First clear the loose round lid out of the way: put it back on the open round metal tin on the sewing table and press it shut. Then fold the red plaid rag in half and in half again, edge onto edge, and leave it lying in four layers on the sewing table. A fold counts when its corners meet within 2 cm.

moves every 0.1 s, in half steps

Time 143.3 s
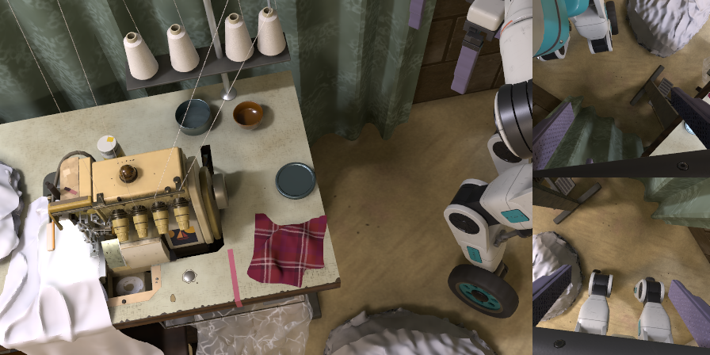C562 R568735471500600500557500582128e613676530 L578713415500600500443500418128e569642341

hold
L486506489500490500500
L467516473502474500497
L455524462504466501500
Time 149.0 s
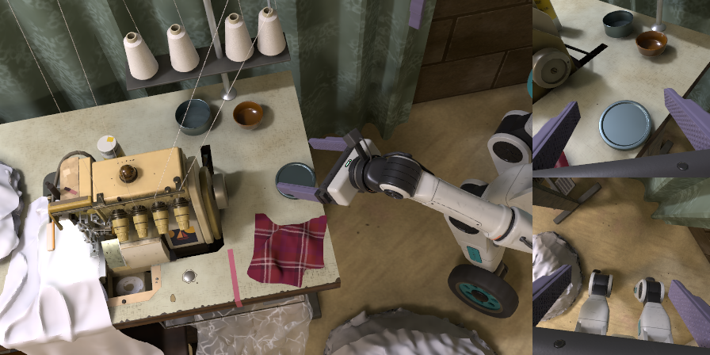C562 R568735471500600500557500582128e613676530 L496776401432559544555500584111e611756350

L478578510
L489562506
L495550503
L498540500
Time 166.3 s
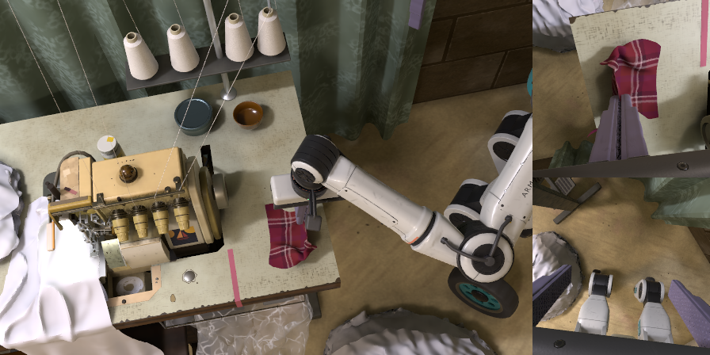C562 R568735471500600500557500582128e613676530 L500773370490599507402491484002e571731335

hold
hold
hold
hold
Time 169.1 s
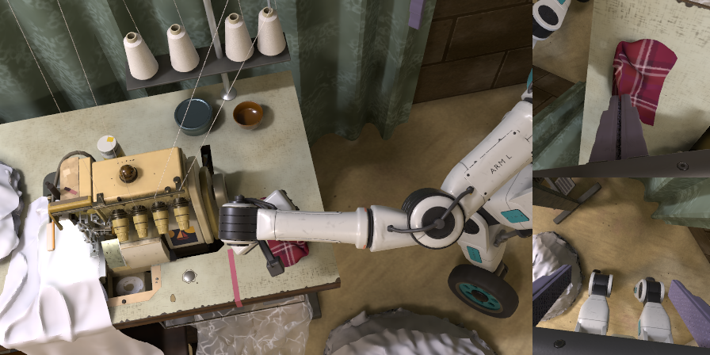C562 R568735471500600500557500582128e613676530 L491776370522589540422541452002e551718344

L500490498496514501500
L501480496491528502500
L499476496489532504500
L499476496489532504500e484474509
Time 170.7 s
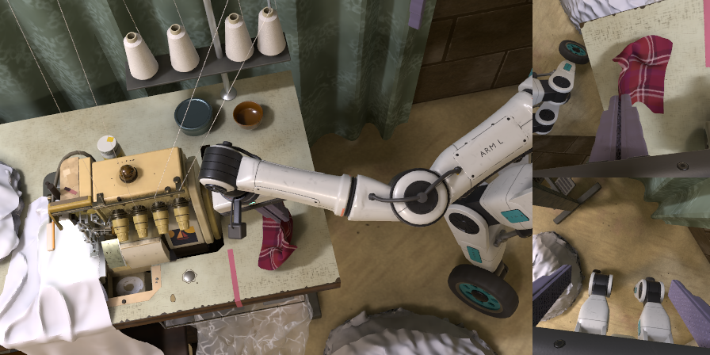C562 R568735471500600500557500582128e613676530 L490766369530595512406531490002e544708349

hold
hold
hold
L498504500500504502500
L488516498494514507500
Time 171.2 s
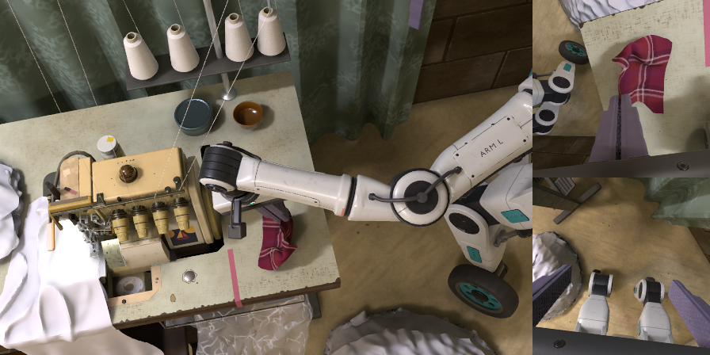C562 R568735471500600500557500582128e613676530 L490766369530595511405531491002e544708349

L478530495490522510500
L472538496491524512500
L472540496497520514500
L473540494501514515500
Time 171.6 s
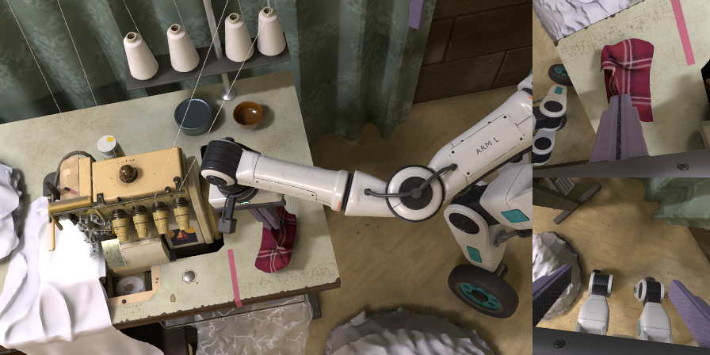C562 R568735471500600500557500582128e613676530 L485774368523597502403522506002e543710351

L477540495505510515500
L484524499504506509500
L494506499
hold
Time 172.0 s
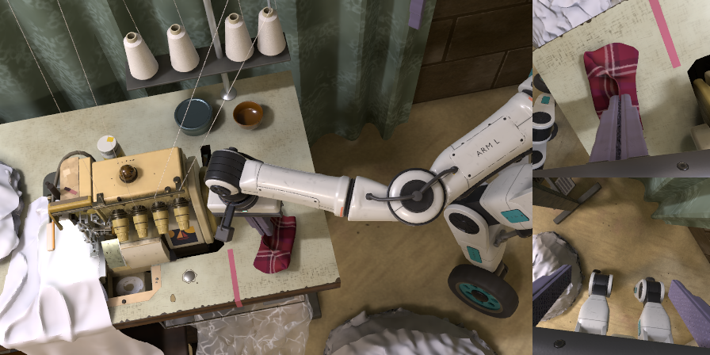C562 R568735471500600500557500582128e613676530 L482779367516599504402516511002e544712350

L500500500500500502500
L500500500
hold
hold
hold
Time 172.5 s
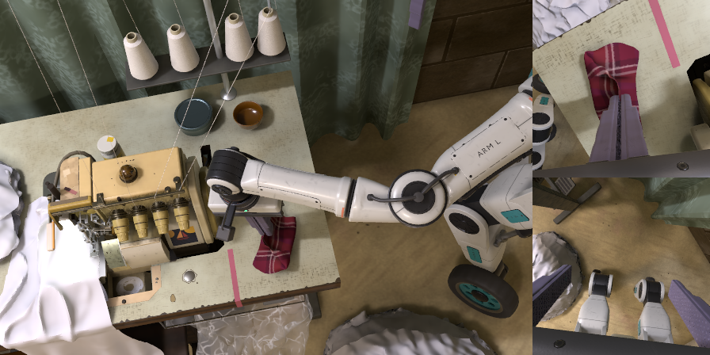C562 R568735471500600500557500582128e613676530 L482779367516599503402515511002e545712350

L494514501511500504500
L485528501524500511500
L480530500528500514500
L477524501525500516500
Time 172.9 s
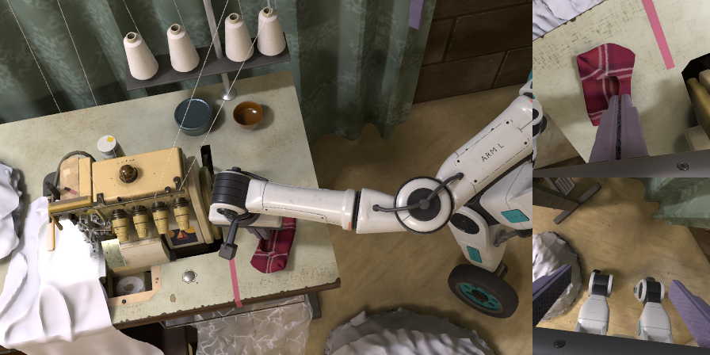C562 R568735471500600500557500582128e613676530 L479784367510598517401508513002e547713347

L475518503521500517500
L475514501518500514500
L484508501509500508500
L494502501
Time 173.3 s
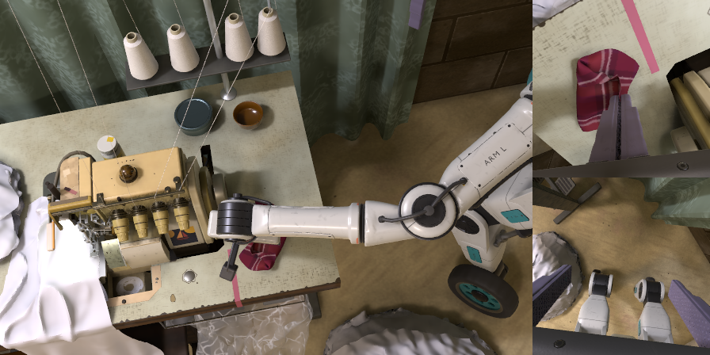C562 R568735471500600500557500582128e613676530 L474787368501596529401497513002e549714345

hold
hold
hold
hold
L510500502500514500500
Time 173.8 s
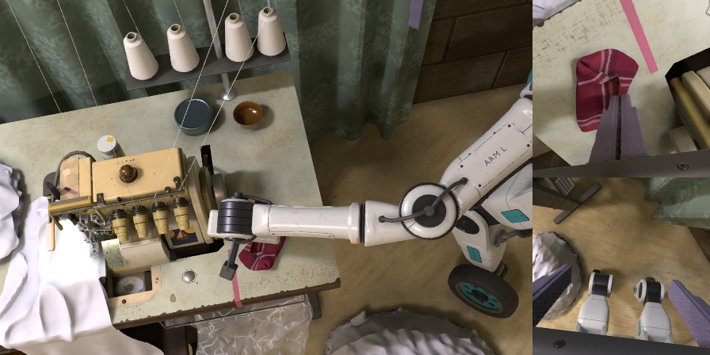C562 R568735471500600500557500582128e613676530 L474787368501596529401497513002e549714345

L518498504498526500500
L520498504494532499500
L517498506494530499500
L511498504498518500500
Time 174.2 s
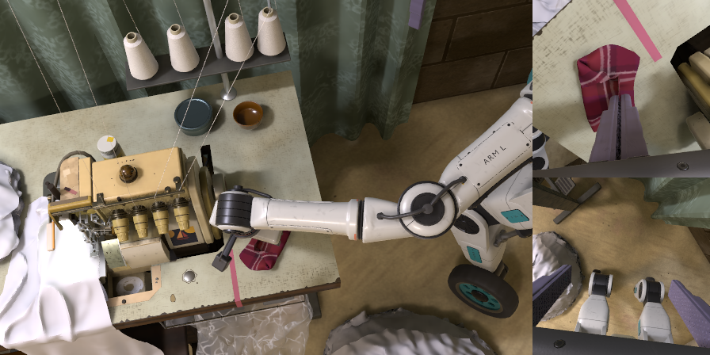C562 R568735471500600500557500582128e613676530 L478787369507597525406498534002e548714346

L506500501500506500500
hold
L500500500
hold
hold
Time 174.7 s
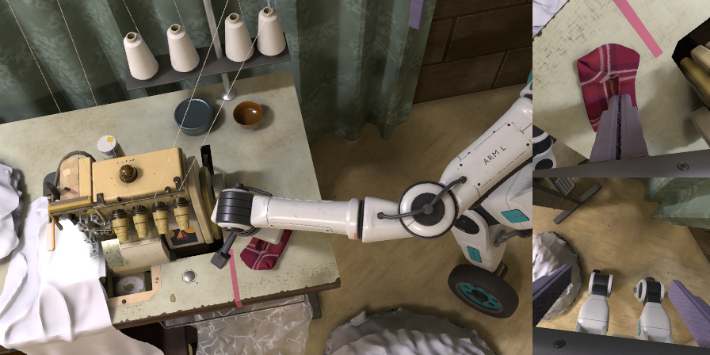C562 R568735471500600500557500582128e613676530 L479787369507597525407498536002e548714345

L500502500502504502500
L498504502503508507520
hold
L500502500
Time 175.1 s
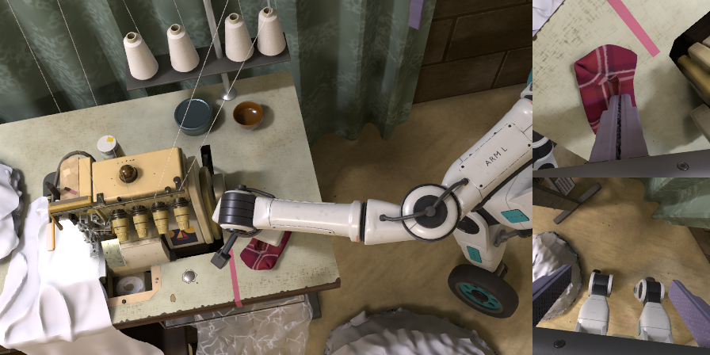C562 R568735471500600500557500582128e613676530 L479787369506596526408495539005e549714344

hold
hold
hold
L498498500
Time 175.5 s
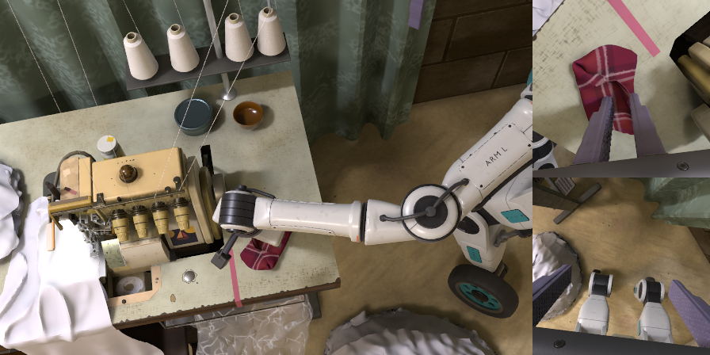C562 R568735471500600500557500582128e613676530 L479787369506596526408495540022e549714344

L489486504504500509500
L484470507505500515506
L497458504498498512500
L515454499487496503515
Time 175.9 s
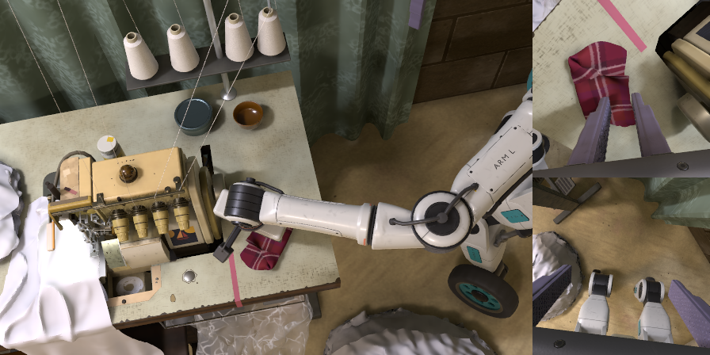C562 R568735471500600500557500582128e613676530 L477780370498597525409488539036e552710339

L527462496478494497500
L534470493472494496509
L539474492472494496500
L534476493474502497500
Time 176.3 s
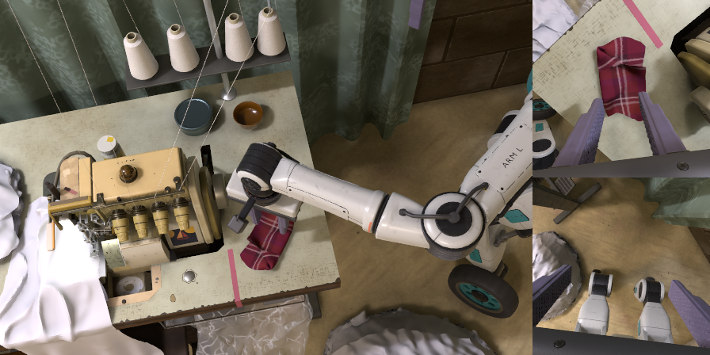C562 R568735471500600500557500582128e613676530 L485773368499600505407497537046e554704334

L521486496484542499500
L506496499494584499500
L500500498500604498500
L500500500500608498500
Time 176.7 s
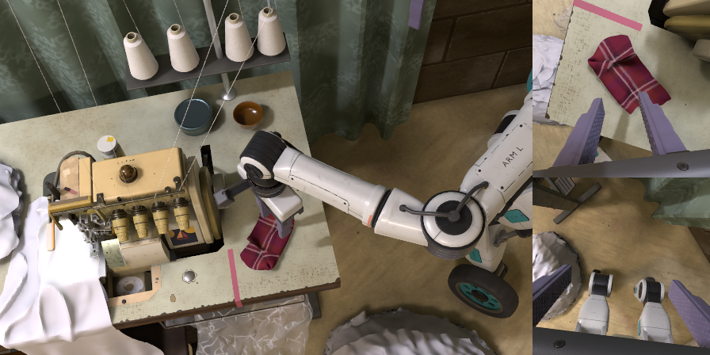C562 R568735471500600500557500582128e613676530 L487772368500600500446500584046e554703334

L500500500500610500500
L500500500500610500500
L500500500500608500500
L500500500500600500500
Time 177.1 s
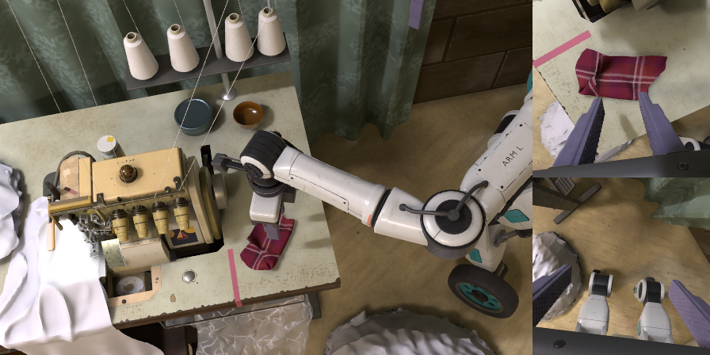C562 R568735471500600500557500582128e613676530 L487772368500600500525500597046e554702334

L500500500500562500500
L500500500500522500500
hold
hold
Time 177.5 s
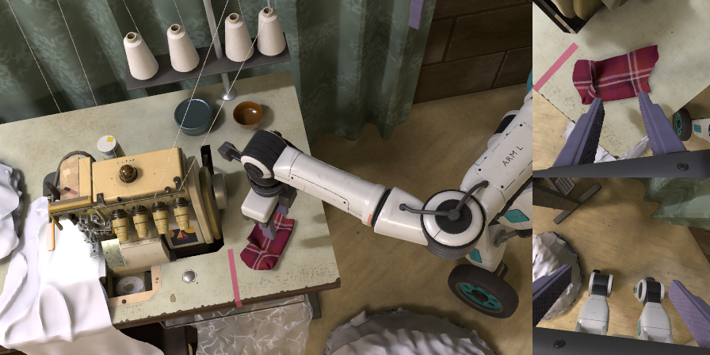C562 R568735471500600500557500582128e613676530 L487772368500600500543500590046e554702334

L492534511
L484566519
L486574518
L490560510
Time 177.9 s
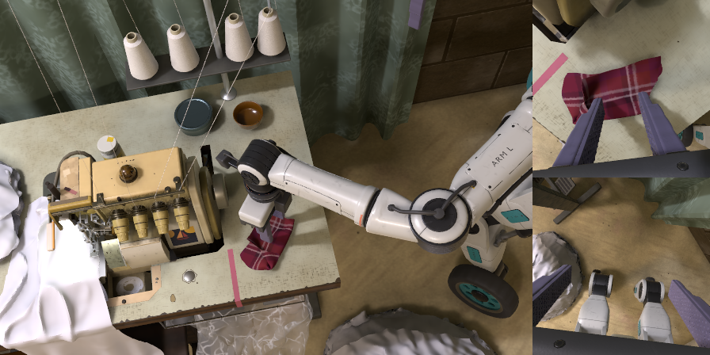C562 R568735471500600500557500582128e613676530 L484785371501600500543500590046e552709339

L497548505
L500540502500502500500
L511524498500516500500
L522508494502532500500
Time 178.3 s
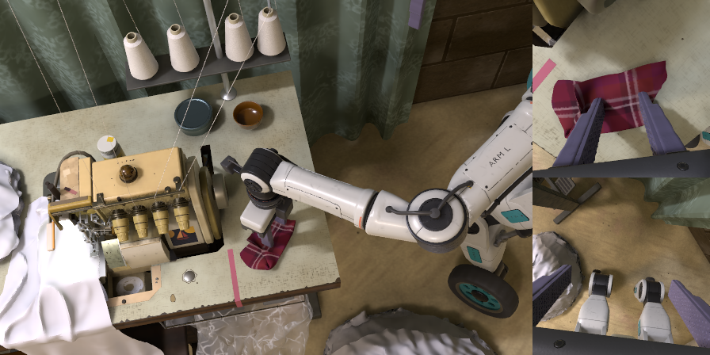C562 R568735471500600500557500582128e613676530 L485791371500600500550500587046e552712340

L528504492500538500500
L529504490500538500500
L528504492500538500500
L528504492500538498500
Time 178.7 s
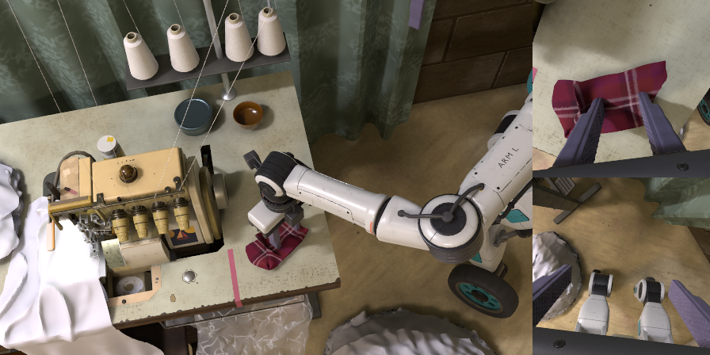C562 R568735471500600500557500582128e613676530 L491791369499600500573500569046e555707335

L528504492500540498500
L528504492500540498500
L531504490498538498500
L529504490498538500500
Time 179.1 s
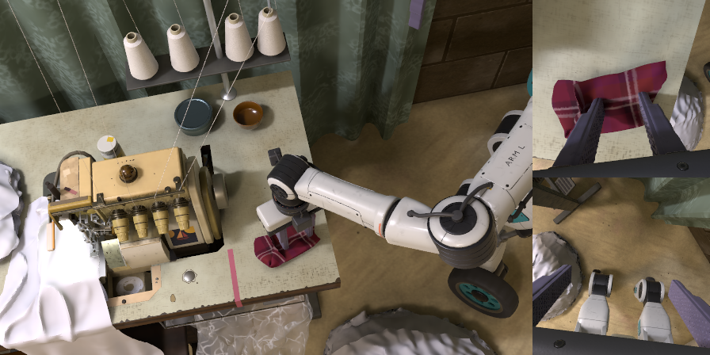C562 R568735471500600500557500582128e613676530 L496791368500600500588500548046e557701331

L528504492500538498500
L528504492500538498500
L528504492500540498500
L528504492500536498500
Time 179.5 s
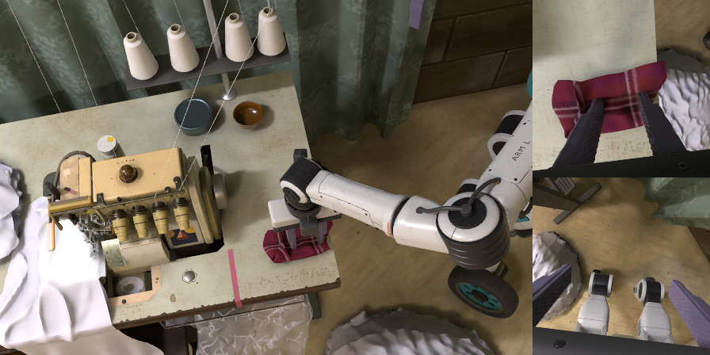C562 R568735471500600500557500582128e613676530 L502791366500600500599500517046e559694328

L520504494500522500500
L511498498
L507466504502502500500
L509436506507500506504
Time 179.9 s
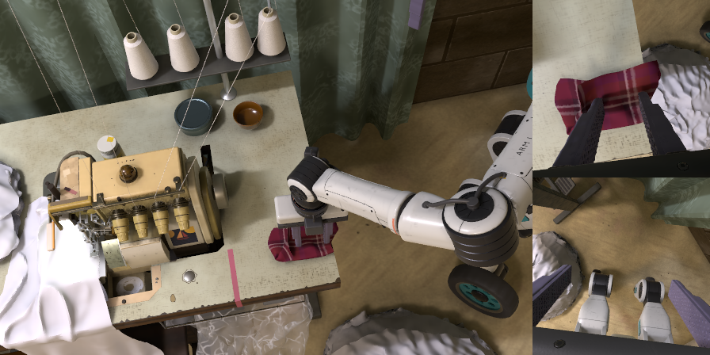C562 R568735471500600500557500582128e613676530 L504787366499600501599501510046e560687327

L512444511516500513500
L518474514524500521507
L519492514528498524500
L521496515527498526506
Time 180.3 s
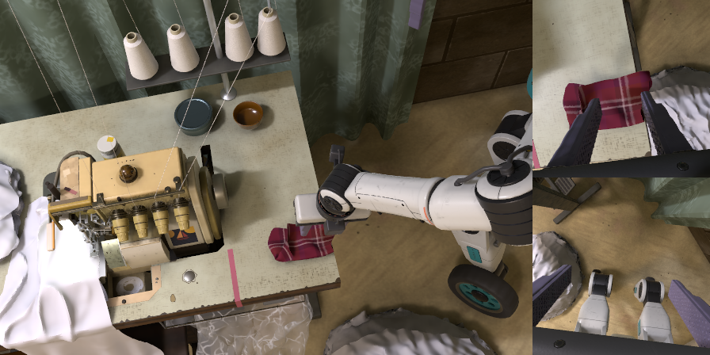C562 R568735471500600500557500582128e613676530 L508781368482597518598515513056e567667326

L521498515527500526500
L520500510523498525500
L510502500510496520500e501470513
L504502499501498515500e472460535
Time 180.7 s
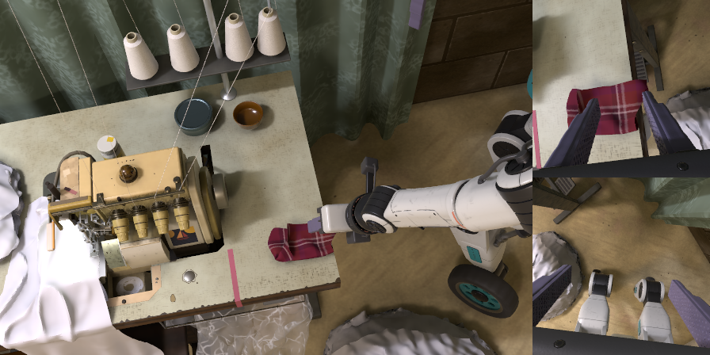C562 R568735471500600500557500582128e613676530 L511781369466589529594531517056e571660327

L507502506500502508500e457458550
L505498503500500508500e444454570
L505498503498500508500e432456592
L507504508496500507500e432474592
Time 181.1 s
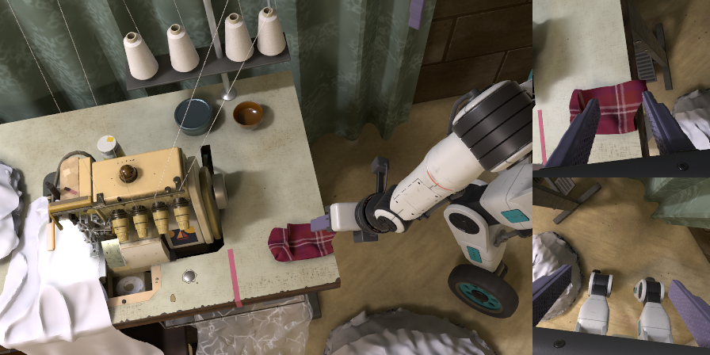C562 R568735471500600500557500582128e613676530 L513781370460587528592537516056e559650342

L508506512499502506500e455494560
L505504505498500508500e478502528
L510504502497500514500e479510520
L516506503495500525500
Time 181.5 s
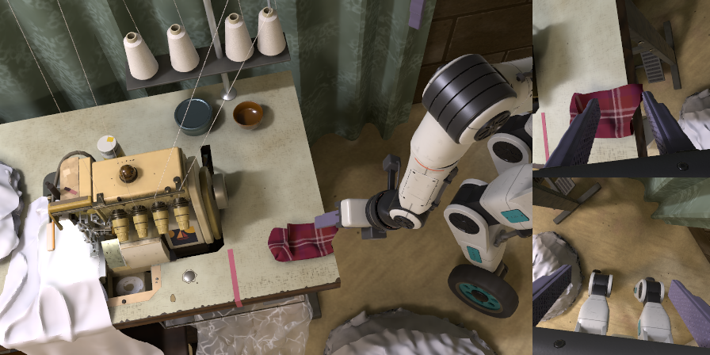C562 R568735471500600500557500582128e613676530 L515782372452584527588545515056e552650352

L520508502491498535500
L522510501490496539500
L520510500490498537500
L516510501490498537500
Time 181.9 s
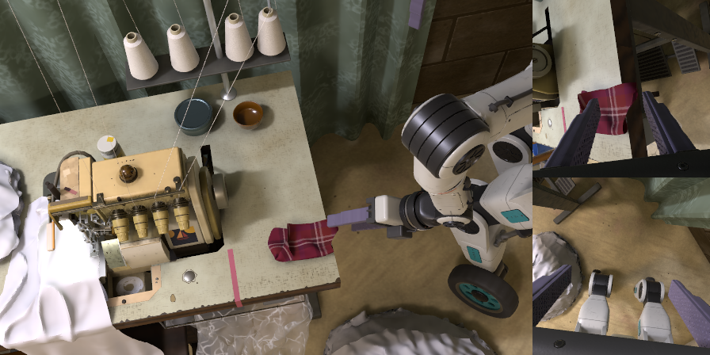C562 R568735471500600500557500582128e613676530 L519784372430569520572569512056e547663348

L507512504491498535500
L497518505492498527500
L482524507496500518500
L465530509498500508500
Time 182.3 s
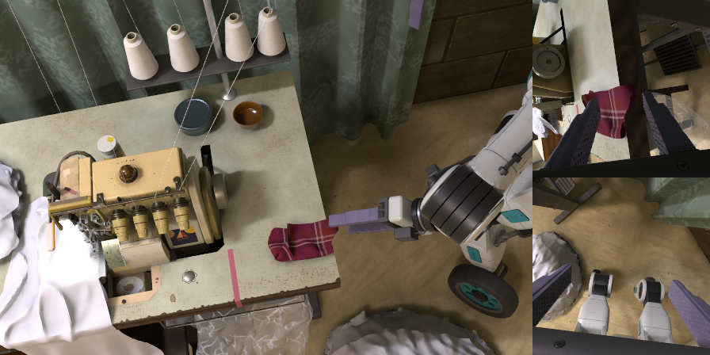C562 R568735471500600500557500582128e613676530 L517789373419556516558581510056e554683333

L466526507
L481512504
hold
hold
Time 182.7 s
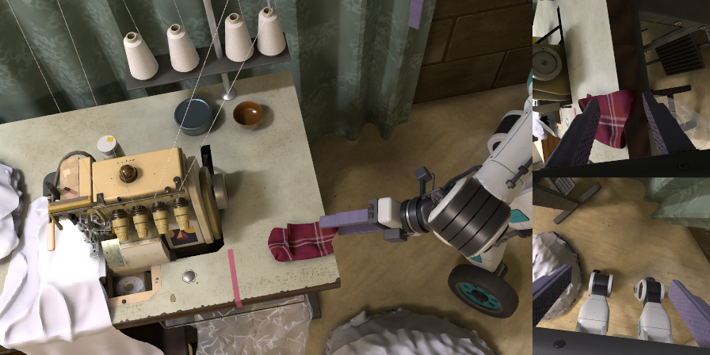C562 R568735471500600500557500582128e613676530 L514791374419556516558581510056e557687330

hold
L488494498
L478486497
L482472498
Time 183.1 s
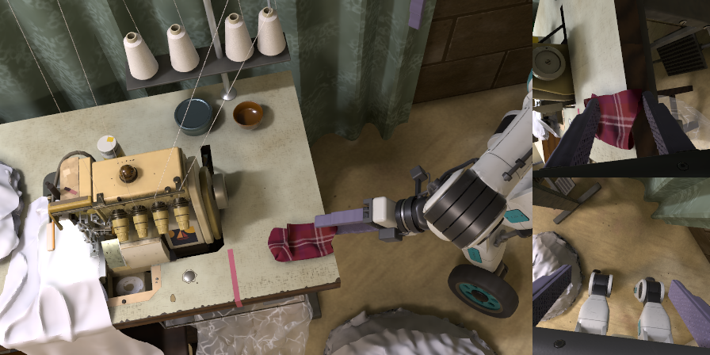C562 R568735471500600500557500582128e613676530 L511789373419556516558581510056e555684332

L495464497
L498476498
hold
hold
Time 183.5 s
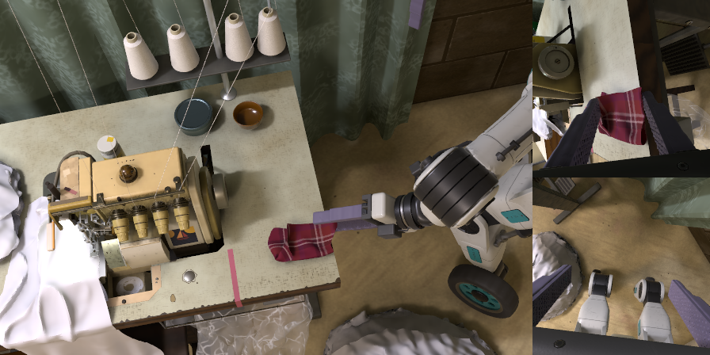C562 R568735471500600500557500582128e613676530 L510785373419557516558581510056e551677337

L500500500
L500500500500500500460
L500500500500500500460
L500502500500500500460
L502506500
L506508501
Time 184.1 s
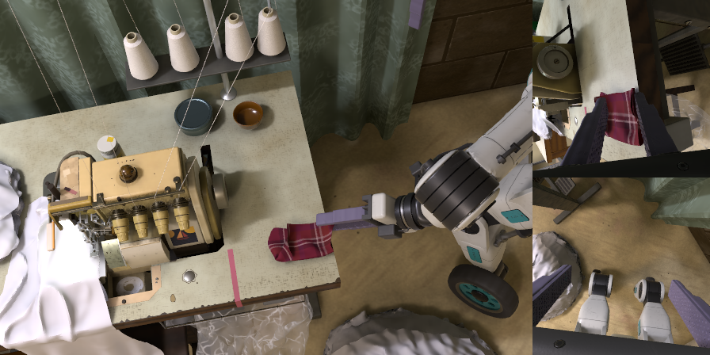C562 R568735471500600500557500582128e613676530 L511786373419557516558581510025e552678336

L508512502500500500464
L508512502
hold
hold
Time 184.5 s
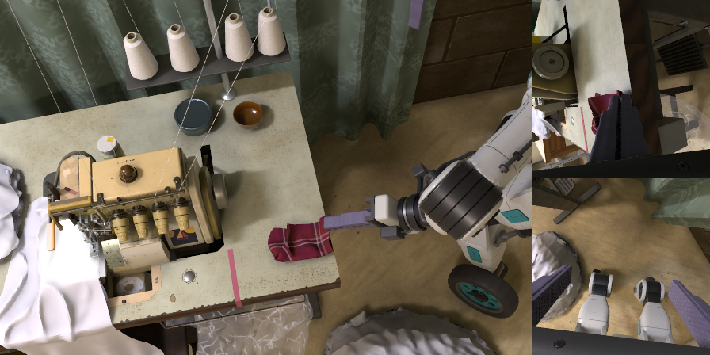C562 R568735471500600500557500582128e613676530 L512787373419556516558581510002e553681334

hold
L500500502500500498500
L498490502503500484500
L496478501506502471500
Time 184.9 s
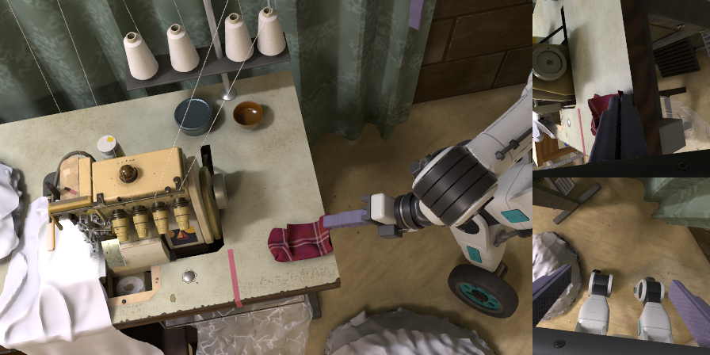C562 R568735471500600500557500582128e613676530 L511786374424562517564576511002e551677337

L494474499505500464500
L492476498506498462500
L491480496506500462500
L489482496505500464500
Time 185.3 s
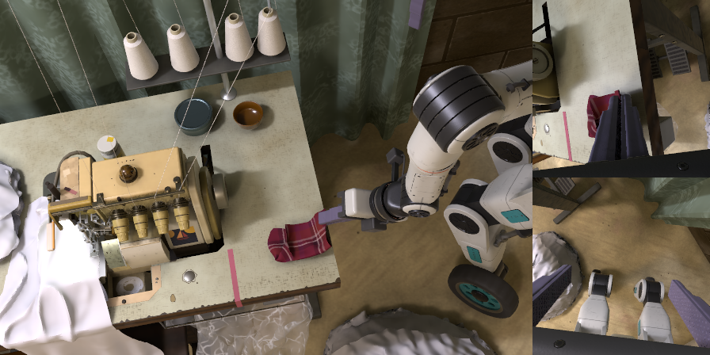C562 R568735471500600500557500582128e613676530 L510781373444580521583554514002e550654351

L486486497506500462500
L484490497506500462500
L483492492506500462500
L481494492505500464500
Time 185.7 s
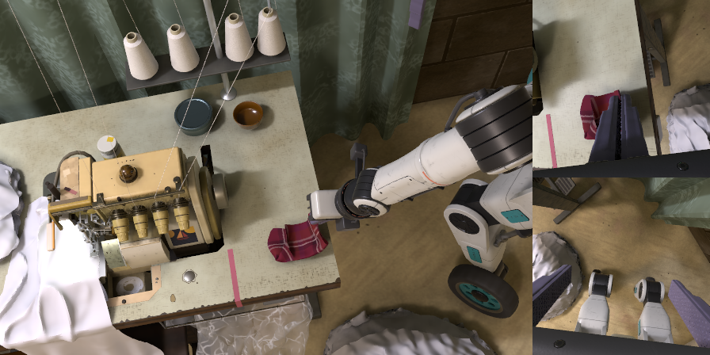C562 R568735471500600500557500582128e613676530 L505778372468591525594529516002e560650341

L480496496505500464500
L482498498506500462500
L482498498506502462500
L484498499505502464500
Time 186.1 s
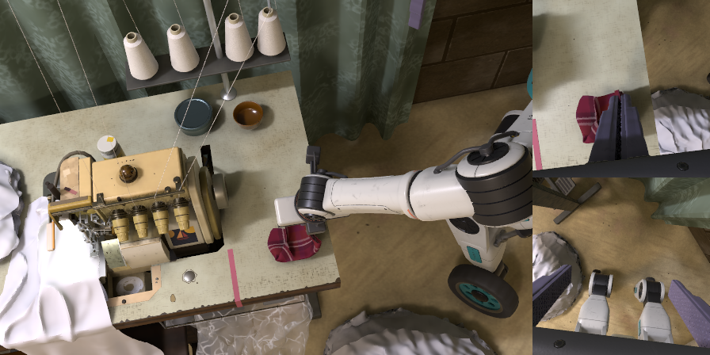C562 R568735471500600500557500582128e613676530 L501777372494595529599501516002e561665331

L492500498503500478500
L498500498
hold
hold
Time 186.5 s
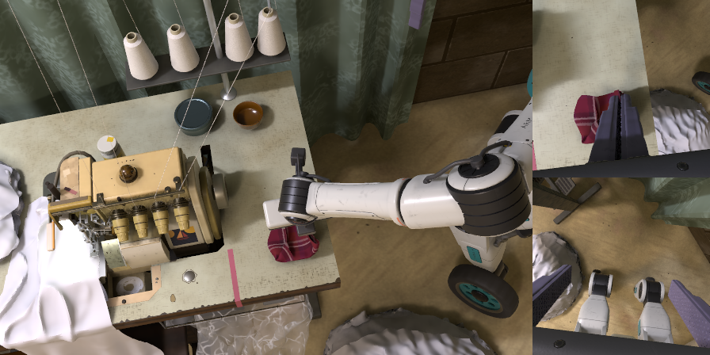C562 R568735471500600500557500582128e613676530 L500777372500596529598495517002e559671331

hold
L495504503501500494500
L491506502502500490500
L489508502504504489500e499580485
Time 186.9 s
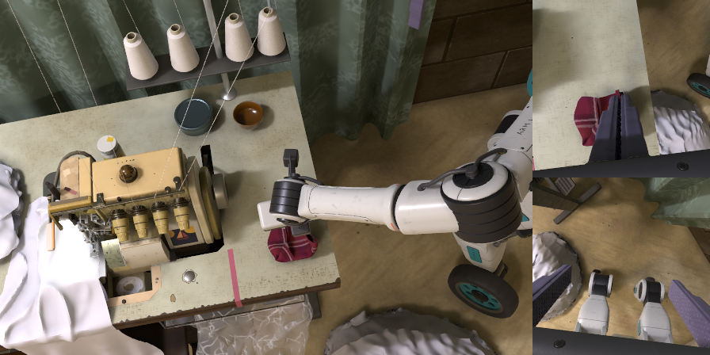C562 R568735471500600500557500582128e613676530 L499778372505595531598490516002e558676331

Re500500500 L488502510504508491500e513636478
L487504501502502490500e520678494
L490516481499492487500e508654520
L487522485499492484500e479586541
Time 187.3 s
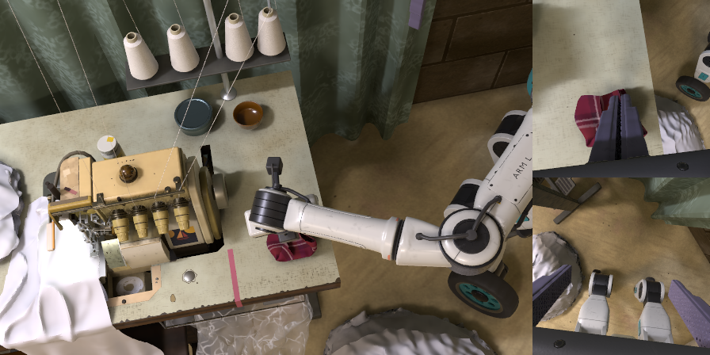C562 R568735471500600500557500582128e613676530 L496780371513593533597480516002e561707330

L481520492499498484500e461544551
L476518497499500485500e453534560
L470526498501500486500
L466528497502502490500
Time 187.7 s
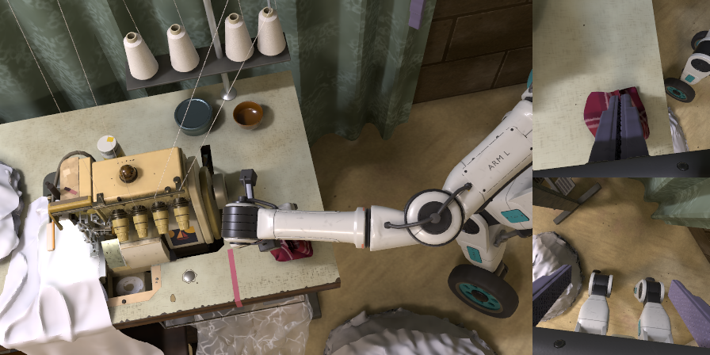C562 R568735471500600500557500582128e613676530 L491785370525590535593468516002e551716344

L478516499499502494500
L490506500
hold
L498500498
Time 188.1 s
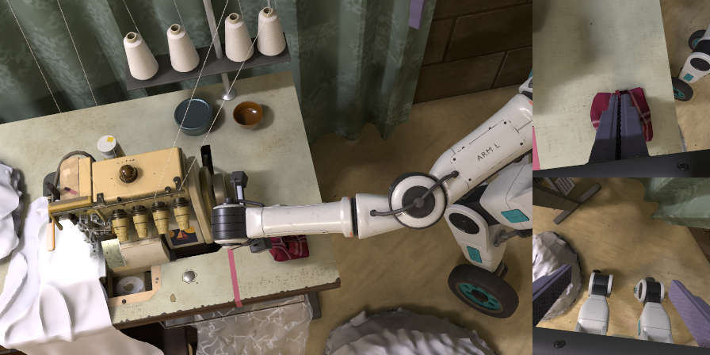C562 R568735471500600500557500582128e613676530 L489787370526590534593467516002e545716352

hold
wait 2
L498504500500500502500
L496506499499500504520
hold
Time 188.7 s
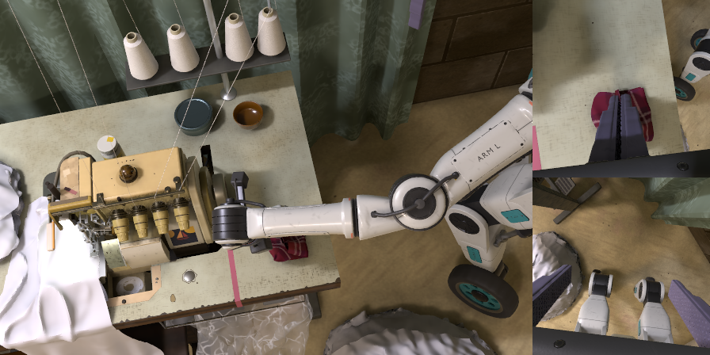C562 R568735471500600500557500582128e613676530 L489787370526591533593468516002e546717351

hold
hold
hold
hold
L496500499500500502500
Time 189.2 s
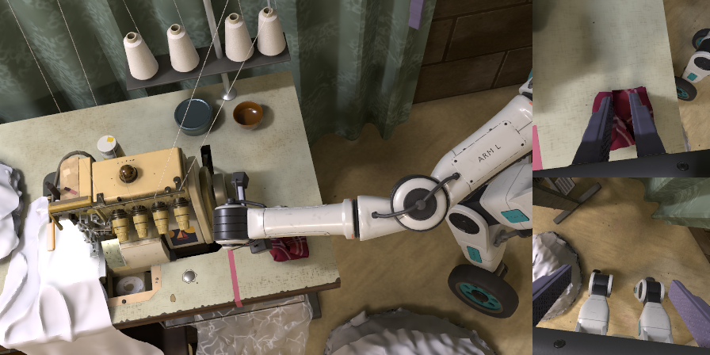C562 R568735471500600500557500582128e613676530 L488787370525591533594469516022e546717351

L484496497500500508500
L475490495497500516509
L487472493494500519500
L505454495492500521500
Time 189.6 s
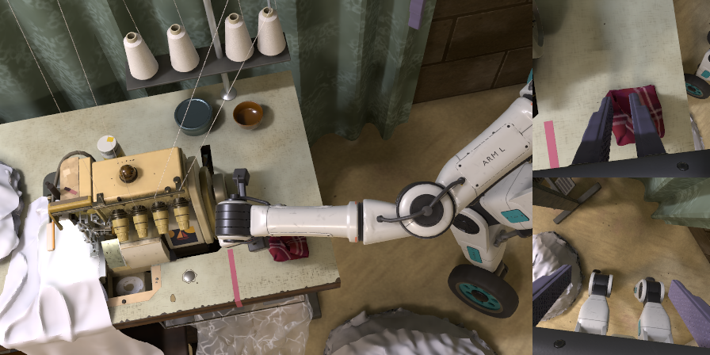C562 R568735471500600500557500582128e613676530 L485784369516594531596479517022e549715345

L520444494488500520540e551436415
L541446490481502514539e545384420
L562450488474504509540
L574450487470502508534e530320472
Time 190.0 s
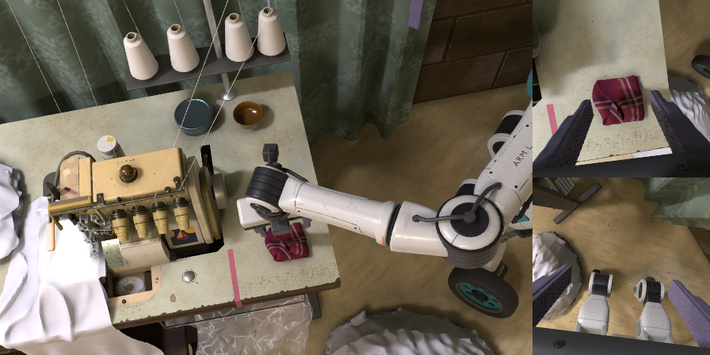C562 R568735471500600500557500582128e613676530 L493773366504599516598494517086e559692328

L579450484468502508500
L559464484479500504500
hold
hold
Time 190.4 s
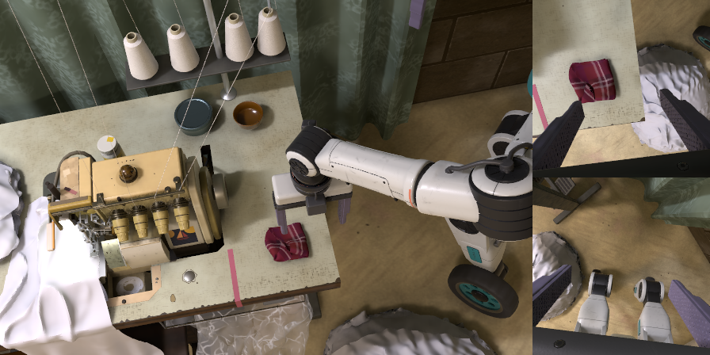C562 R569735471500600500557500582128e613676530 L505765364499600499599501517100e564668328

hold
L500498500
hold
hold
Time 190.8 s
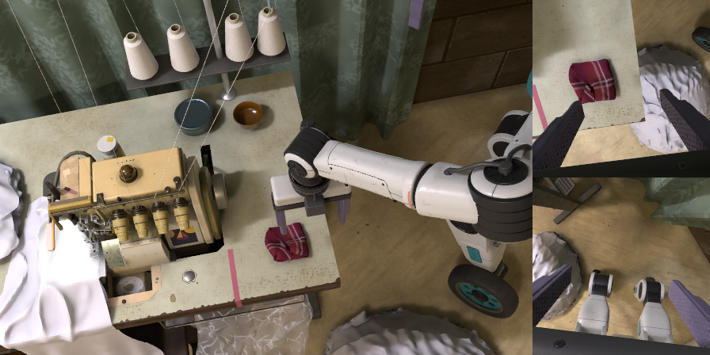C562 R568735471500600500557500582128e613676530 L504766364500600500599500517100e564669328

hold
hold
hold
hold
